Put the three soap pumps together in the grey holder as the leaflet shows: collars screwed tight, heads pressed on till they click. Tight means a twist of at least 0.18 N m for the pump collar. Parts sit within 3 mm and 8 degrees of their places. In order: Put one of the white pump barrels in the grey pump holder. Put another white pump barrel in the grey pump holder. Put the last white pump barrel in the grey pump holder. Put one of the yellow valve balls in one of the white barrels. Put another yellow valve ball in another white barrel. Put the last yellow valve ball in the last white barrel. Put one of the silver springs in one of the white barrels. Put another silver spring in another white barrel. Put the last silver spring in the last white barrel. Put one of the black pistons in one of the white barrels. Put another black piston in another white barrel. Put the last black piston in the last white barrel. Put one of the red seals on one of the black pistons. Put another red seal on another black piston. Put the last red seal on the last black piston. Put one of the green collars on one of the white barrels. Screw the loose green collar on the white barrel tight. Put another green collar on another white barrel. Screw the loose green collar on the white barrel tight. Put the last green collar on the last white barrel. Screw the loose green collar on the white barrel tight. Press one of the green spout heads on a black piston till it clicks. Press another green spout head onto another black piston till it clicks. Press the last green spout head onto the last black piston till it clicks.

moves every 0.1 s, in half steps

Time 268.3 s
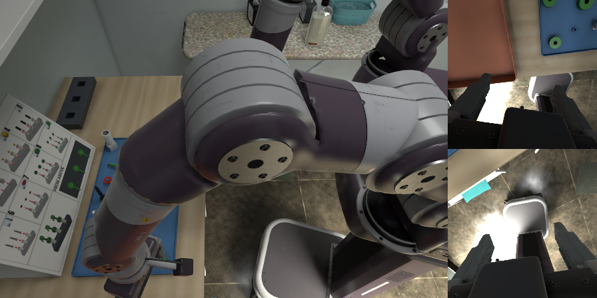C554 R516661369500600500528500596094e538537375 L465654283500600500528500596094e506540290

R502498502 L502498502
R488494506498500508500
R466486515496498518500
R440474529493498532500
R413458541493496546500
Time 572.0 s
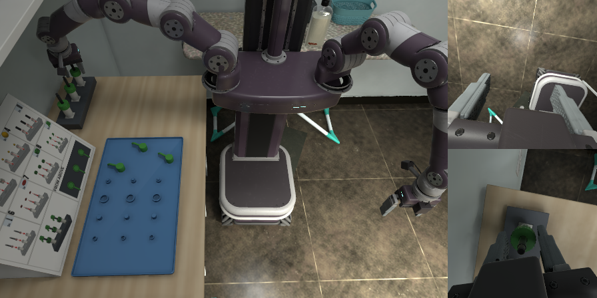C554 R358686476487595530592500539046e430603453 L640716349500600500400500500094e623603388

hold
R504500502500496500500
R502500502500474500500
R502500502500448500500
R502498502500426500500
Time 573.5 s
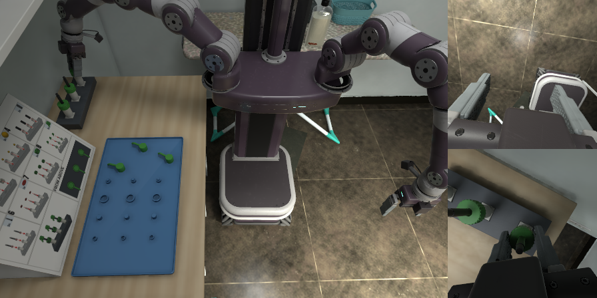C554 R358686475475595479436500577037e434602468 L640716349500600500400500500094e623603388

R504500502500488500500
hold
R502500502500504500500
R502500502500522500493
R502500502500544500500
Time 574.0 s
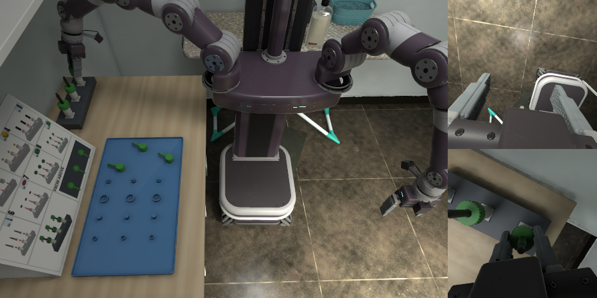C554 R358686475473595481441500581034e434602468 L640716349500600500400500500094e623603388

R502500502500562500500
R502500502500572500500
R502500504498578500500
R502500504498578500500
R502500502500578500500
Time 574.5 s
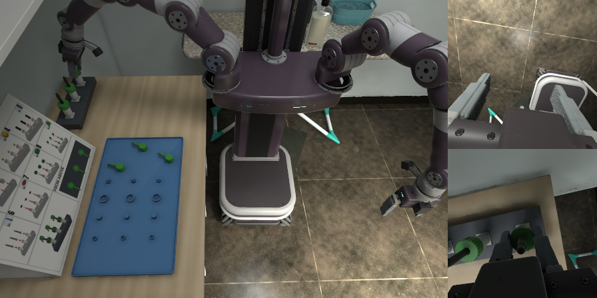C554 R358686475468595503508500600034e437596462 L640716349500600500400500500094e623603388

R502500502500580500500
R502500502498580500500
R502502504498580500500
R502502502498580502500
R502502502500578502500
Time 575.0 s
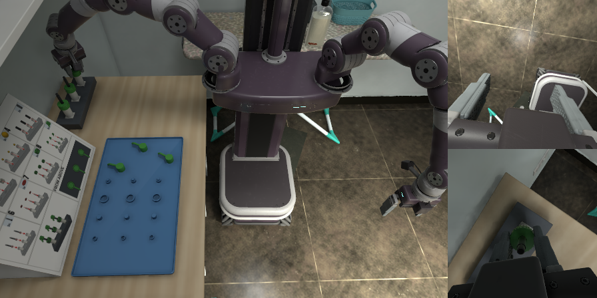C554 R358686476477595523569500572034e434598455 L640716349500600500400500500094e623603388

R502502502500568502500
R502500502498554502514
R502500502498530502511
hold
hold
